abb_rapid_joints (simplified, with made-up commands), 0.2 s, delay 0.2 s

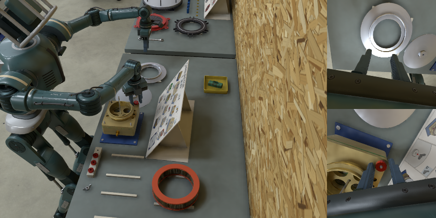R joints 89 2 -95 74 -89 85 128, 472 57 933, 0 0 -100, 83 56 0, 33. L joints 60 70 -48 80 88 -100 8, 456 472 972, 0 -18 -98, 2 -98 18, 43. Torso joints 397. Base. Camera 769 -1126 2019, -10 72 -68, 99 12 -1
T_ROB_R: MoveAbsJ [89.4,2.4,-95.2,74.4,-89.3,84.6,128.2], v10, fine, tool0;
T_ROB_R: g_MoveTo 33.2;
T_ROB_L: MoveAbsJ [59.5,70.1,-47.8,80.2,87.9,-99.8,8.3], v10, fine, tool0;
T_ROB_L: g_MoveTo 43.4;
Set_torso [397.4];
Set_base [0.0,0.0,0.0];

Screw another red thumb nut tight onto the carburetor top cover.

T_ROB_R: MoveAbsJ [90.4,2.5,-94.5,74.6,-88.5,85.6,128.2], v50, fine, tool0;
Set_base [0.0,0.1,0.0];
